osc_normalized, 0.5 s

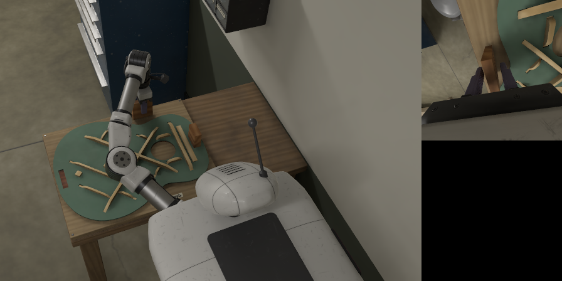R 831 24 51, 0 0 -100, -100 -1 0, 35. Base. Camera -342 364 1404, 54 -30 -78, -40 -91 7

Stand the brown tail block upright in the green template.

[0.000, -0.002, -0.077, 0.000, 0.000, 0.000, 0.36, 0.000, 0.000, 0.000]
